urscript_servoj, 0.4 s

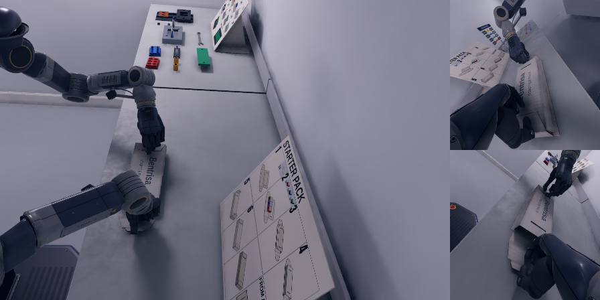R joints 51 79 -97 90 100 -62 -48, 463 -157 852, -2 -14 -99, 14 98 -14, 5, tips 17 32 106, 18 62 108, 7 44 74, -10 40 66, -21 39 60. L joints 54 47 -66 96 79 -80 -47, 462 131 883, 4 -13 -99, -27 95 -14, 11, tips 18 -29 106, 18 -66 108, 6 -43 74, -10 -41 66, -22 -39 60. Torso joints 542. Base. Camera 570 -806 1634, 12 78 -61, 99 -7 10
servoj([0.8866, 1.3738, -1.6991, 1.5670, 1.7439, -1.0781, -0.8413]) # right
rq_move(240) # right
set_thumb([0.017, 0.032, 0.106]) # right
set_index([0.018, 0.062, 0.108]) # right
set_middle([0.007, 0.044, 0.074]) # right
set_ring([-0.010, 0.040, 0.066]) # right
set_little([-0.021, 0.039, 0.060]) # right
servoj([0.9412, 0.8185, -1.1596, 1.6717, 1.3774, -1.4015, -0.8146]) # left
rq_move(225) # left
set_thumb([0.018, -0.029, 0.106]) # left
set_index([0.018, -0.066, 0.108]) # left
set_middle([0.006, -0.043, 0.074]) # left
set_ring([-0.010, -0.041, 0.066]) # left
set_little([-0.022, -0.039, 0.060]) # left
set_torso([0.542])
set_base([0.000, 0.000, 0.0000])

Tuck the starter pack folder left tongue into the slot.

servoj([0.8795, 1.3669, -1.7138, 1.5550, 1.7321, -1.0777, -0.8455]) # right
rq_move(232) # right
set_index([0.016, 0.067, 0.112]) # right
set_middle([0.006, 0.043, 0.074]) # right
set_little([-0.022, 0.039, 0.059]) # right
servoj([0.9673, 0.7748, -1.1419, 1.6496, 1.4187, -1.3856, -0.8830]) # left
rq_move(226) # left
set_index([0.017, -0.065, 0.108]) # left
set_middle([0.006, -0.044, 0.073]) # left
set_ring([-0.010, -0.041, 0.065]) # left
set_little([-0.021, -0.039, 0.060]) # left
set_torso([0.541])
set_base([0.000, 0.000, -0.0003])
